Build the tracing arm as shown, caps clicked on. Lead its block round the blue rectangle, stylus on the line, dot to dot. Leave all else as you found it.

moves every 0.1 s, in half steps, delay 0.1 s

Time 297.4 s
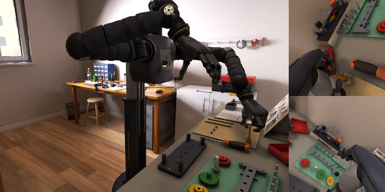C513 R543520394500600500580500441096t515488623i521606624m504606625r487607622l472604602e445495410 L613580427501600496477504597016t518475607i517432608m506457574r490460566l479461560e625503525

hold
Lt500498500i500505500
Lt500498500i500504500
Lt500498500i500504500
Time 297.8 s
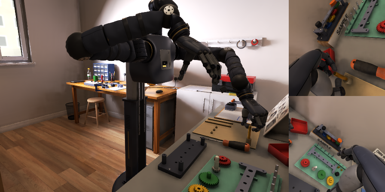C513 R543520394500600500580500441096t515488623i521606624m504606625r487607622l472604602e445495410 L613580427501600496477504597008t518470606i518439608m506457574r490460566l479461560e625502525

Lt500497500i501505500
Lt500496500
Lt500496500i501505500
Lt500496500i500505500
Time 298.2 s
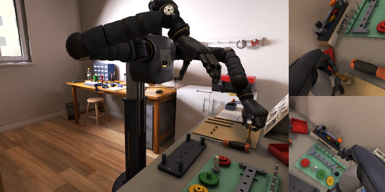C513 R543520394500600500580500441096t515488623i521606624m504606625r487607622l472604602e445495410 L613580427501600496477504597002t518468606i519443608m506457574r490460566l479461560e625502525

Lt500500499i500501499
Lt500498498i500502498m500500499r500500498l500500499
Lt501496497i501504497m500500497r500500497l500500497
Lt501494497i501505497
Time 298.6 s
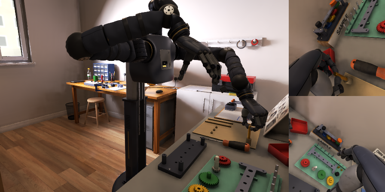C513 R543520394500600500580500441096t515488623i521606624m504606625r487607622l472604602e445495410 L613580427501600496477504597000t518466606i519445607m506457573r490460565l479461558e625503525

Li501506497m500500497r500500497
Lt500494498m500500497r500500497l501499498
Li501506497m500500497l501499498
Lm500500497r500500497l501499498
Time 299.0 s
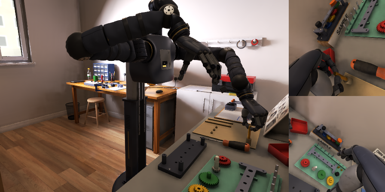C513 R543520394500600500580500441096t515488623i521606624m504606625r487607622l472604602e445495410 L613580427501600496477504597000t518465606i519445608m507457569r490460561l479460555e625503525

Lm500500497r500500497l500500498
hold
Lm500500497r500499497l500500498
L500496500
L500488500
